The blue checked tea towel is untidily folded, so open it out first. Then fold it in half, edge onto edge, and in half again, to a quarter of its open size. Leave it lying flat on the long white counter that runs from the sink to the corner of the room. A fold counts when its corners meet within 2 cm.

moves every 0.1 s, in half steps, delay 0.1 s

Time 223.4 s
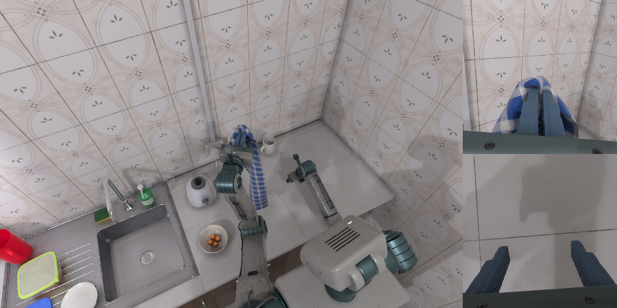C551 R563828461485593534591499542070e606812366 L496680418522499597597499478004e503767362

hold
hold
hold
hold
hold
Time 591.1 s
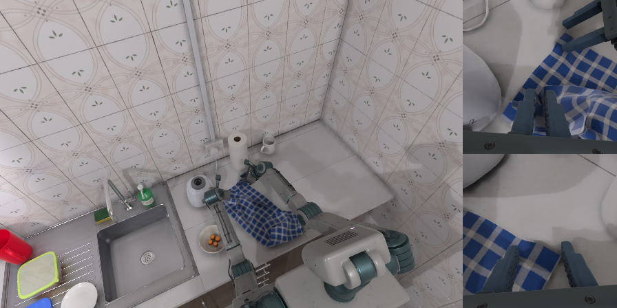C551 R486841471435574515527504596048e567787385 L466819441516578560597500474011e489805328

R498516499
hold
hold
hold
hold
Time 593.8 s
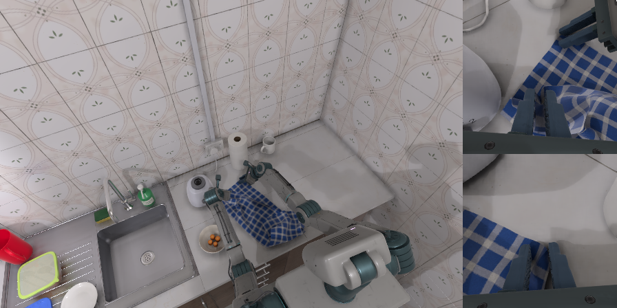C551 R485844472435574515527504596013e566786386 L466819440516578560597500474011e489805328

hold
hold
R501504496499500497495
hold
hold
hold
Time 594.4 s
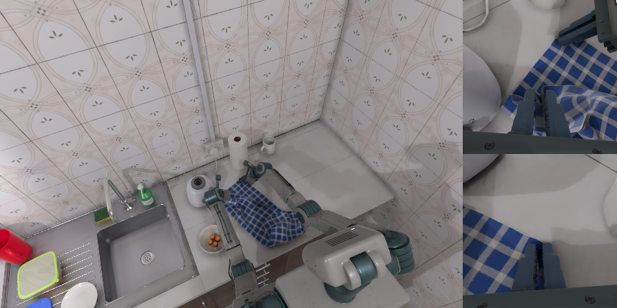C551 R485844472435574515527504596007e566785386 L466819440516578560597500474011e489805328

R503504497500500500500
R503504497500500500495
hold
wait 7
R503496497
R504486495
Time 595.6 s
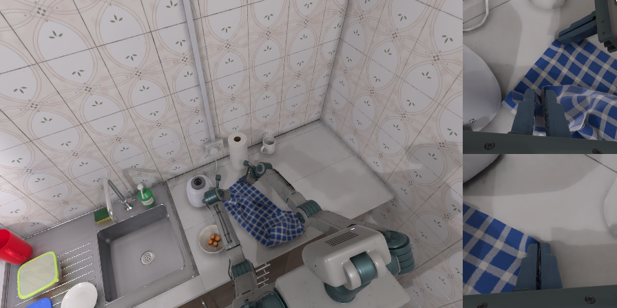C551 R486843472435574515527504596002e566786386 L466819440516578560597500474011e489805328

R506470494
R507454492
R508444488504502501500
R510440484505502504500
R512442483507504505500
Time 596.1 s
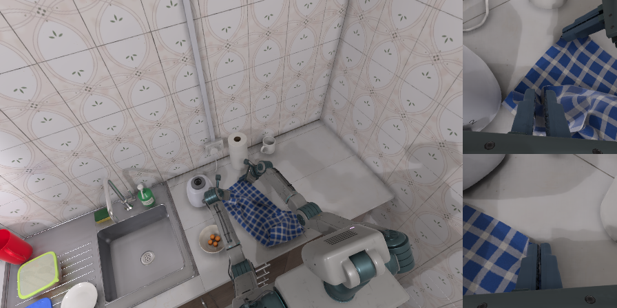C551 R487837471435574516528503596002e567790383 L466819441516578560597500474011e489805328

R514446484507504505500
R516448484507504505500
R516448484509504505500
R516456484507502505500
R513462486505502504500
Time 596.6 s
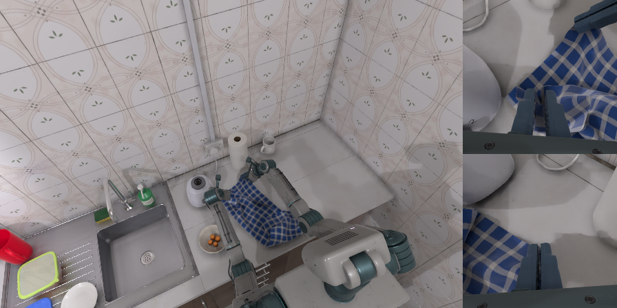C551 R490827468433571522530499595002e570796376 L466819441516578560597500474011e489805328

R510476489503502503500
hold
hold
hold
hold
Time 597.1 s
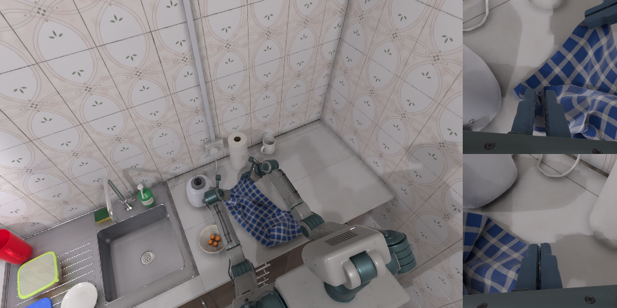C551 R491824467432570523531499595002e570798375 L466819441516578560597500474011e489805328

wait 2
R505480498501500503500 L501492496503500499500
R511460498 L500486494507502498500
R520430496502500507500 L499478491512502496500
R527408495504498508500 L499472489515502494500
R529390495505498510500 L500468487517504493500
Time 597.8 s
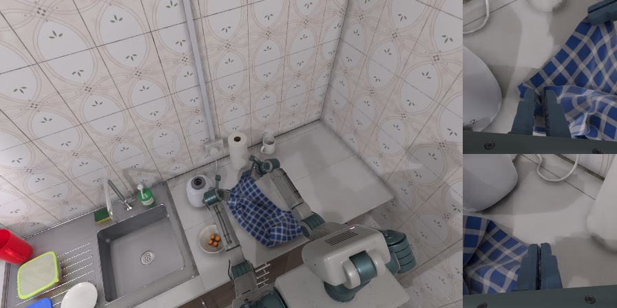C551 R492818467431568524531499595002e572799375 L466817440517576563596500474011e489806326

R527384497505498510500 L502464488519504494500
R523382495504500512500 L502464488519504494500
R519382494502500511500 L501464490519504494500
R516382491502500511500 L504464489519504494500
R515382488504500512500 L504462489519504494500
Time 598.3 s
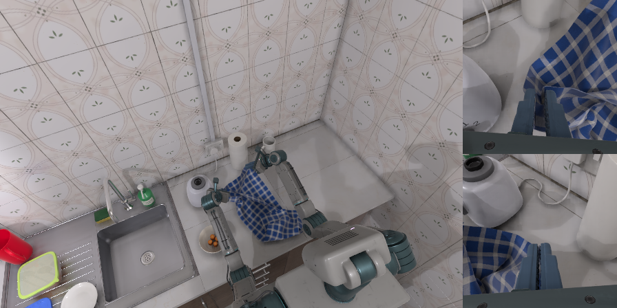C551 R497797466426562525531499595002e574797378 L466811438521567571596500471011e487809322

R513382486504500512500 L506462487520504492500
R512382485504500512500 L506462487520504492500
R508382484505500510500 L506462487520502492500
R503380484503500510500 L507462486519502494500
R500380483503500510500 L510460484519502494500
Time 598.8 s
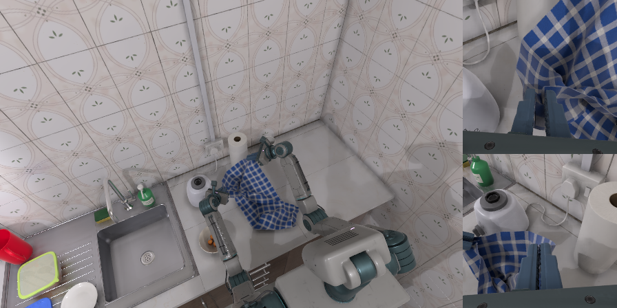C551 R499772464421556527531498595002e574794382 L467804436526555579595499469011e486811317

R498380482503498510500 L512460483519502494500
R496382480503498510500 L514458484520502492500
R496382480503500510500 L514458484520502492500
R492382480505500510500 L514458484520502492500
R488380481505500510500 L513460481520502492500
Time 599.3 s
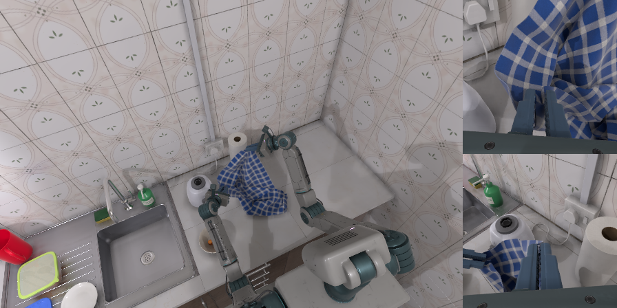C551 R499752461418551528531499595002e570786388 L469797434529545584595499468011e486813313

R484382480505500510500 L512458483520502492500
R483380477503500510500 L512460483519502494500
R483382477503500510500 L513460486519502494500
R484382478503500510500 L513460486519502494500
R484382478503500510500 L513460487519502494500
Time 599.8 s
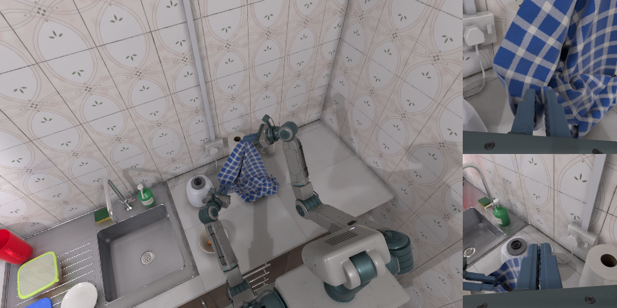C551 R495727457415544529531499595002e564776393 L471789431532531589594499467011e486815309

R484382480503500510500 L512462489517502493500
R484380480505500510500 L513464492517502493500
R486380480505500510500 L515466493515502493500
R486378480505500510500 L517466493515502494500
R484380480503500510500 L519468494515500494500
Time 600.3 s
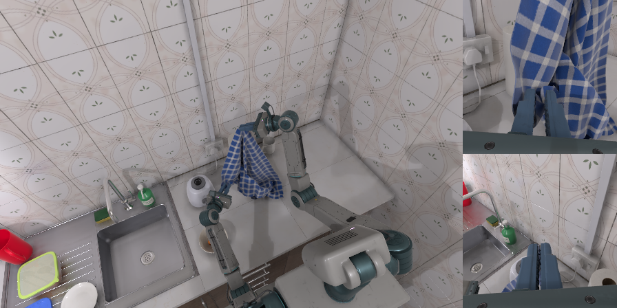C551 R492707454413539530531498595002e559763398 L474783430534521592594499466011e488816307

R482380479502500511500 L518466496515500494500
R482382479502500511500 L516470497513500494500
R483398481503500510500 L514472496512500496500
R486414485504500508500 L511480498510500497500
R491440489
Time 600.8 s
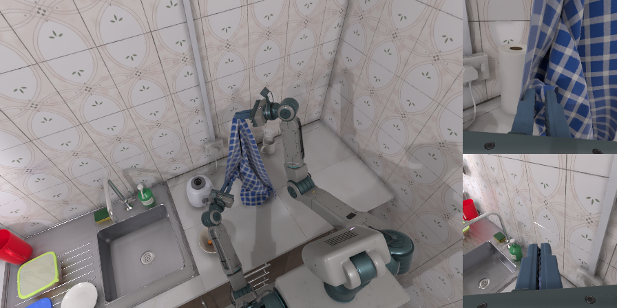C551 R488686450411534529531499595002e554749401 L477776429535510593594500465011e490816307

R498460493
L501510496
hold
hold
hold
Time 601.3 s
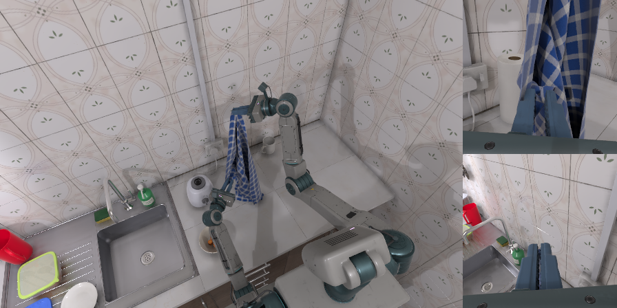C551 R487683450410533529531500595002e553747401 L477774430535507593594500465011e491816308

hold
E503490
E508469
E514445
E516435
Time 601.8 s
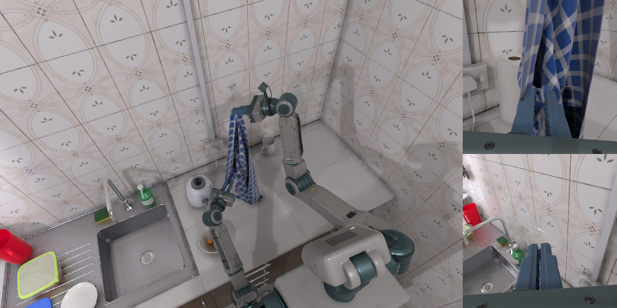C551 R487683450410533529531500595002e553747401 L478774430535507593594500465011e491816308

E513447
hold
hold
hold
hold
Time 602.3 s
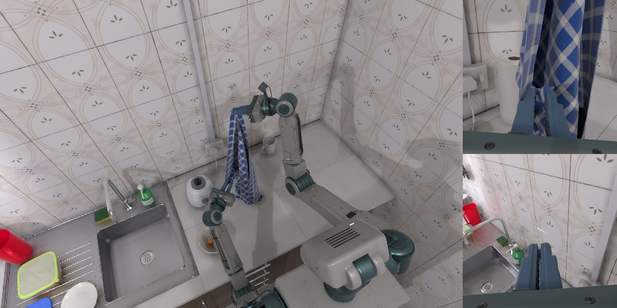C551 R487683450410533529531500595002e553747401 L478774430535507593594500465011e491816308

hold
hold
hold
hold
hold
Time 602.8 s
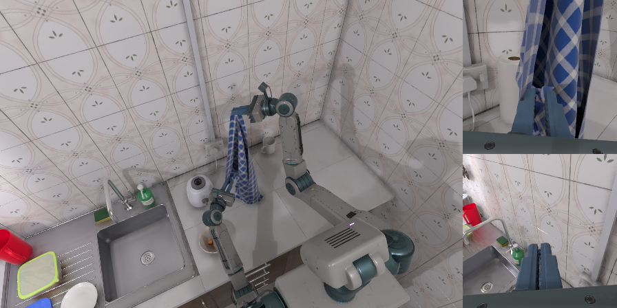C551 R487683450410533529531500595002e553747401 L478774430535507593594500465011e491816308

hold
hold
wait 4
R507490499 L501508494
R507496499 L501502494
R507500499 L500498496
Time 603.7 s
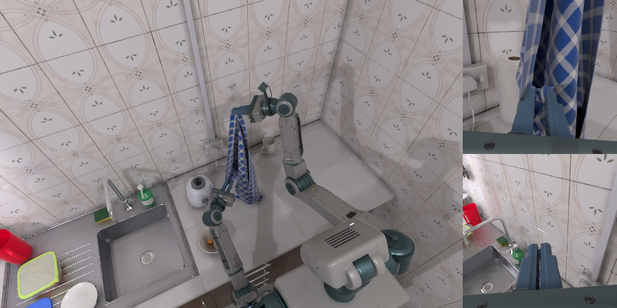C551 R487683450410533529531499595002e554747401 L478774430535508593594500465011e491816308

R507502499 L500496496494500498529
R504500500
R504498500
hold
hold
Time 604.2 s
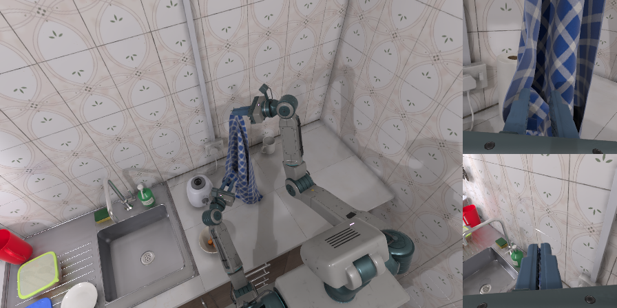C551 R487683450410531530531499595002e554749401 L477774429535509593594499465040e491816308

hold
L500498496499500502510
L496504485497500503500
L489512469492500503500
L480520450487500505500
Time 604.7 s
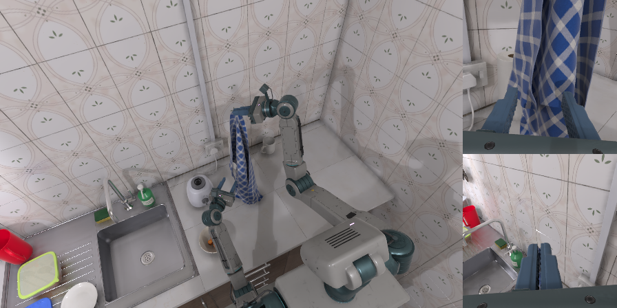C551 R488684450410531530531499595002e554749401 L477774428535511593594499465050e490816307

L475528437482500507500
L470532427479500508500
L472532423479500508500
L476530429479500508500
L479524441483500508500
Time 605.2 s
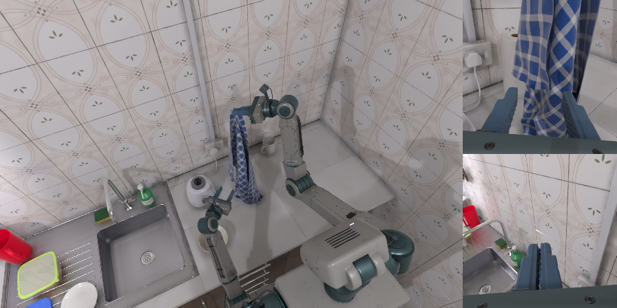C551 R487684450410531530531499595002e554749401 L472781415534525591594499465050e481819296

L486516461
hold
L499502491497500501500
hold
hold
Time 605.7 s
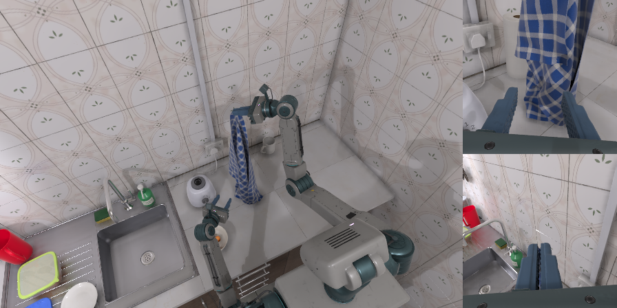C551 R487684450410531530531499595002e554749401 L470783410533530590594499466050e478819292

hold
hold
hold
R504496495 L503496499
hold
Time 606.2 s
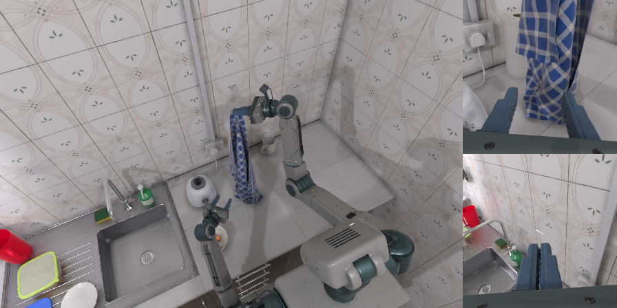C551 R487684450410531530531499595002e554749401 L470783410533530589594499466050e478819292

hold
hold
hold
hold
hold
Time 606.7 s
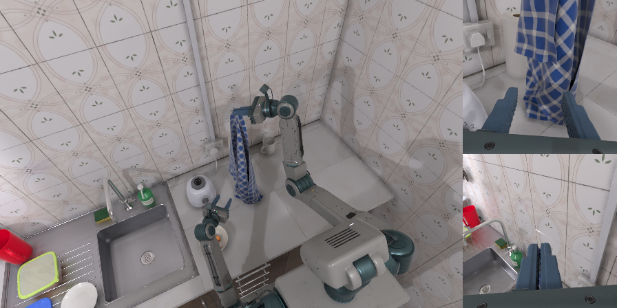C551 R488684450410531530531499595002e554749401 L470783410533530589594499466050e478819292

hold
hold
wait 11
R497496497 L503498499504498500500
R493496495 L504500502509494499500
R487496495 L504502506514490497500
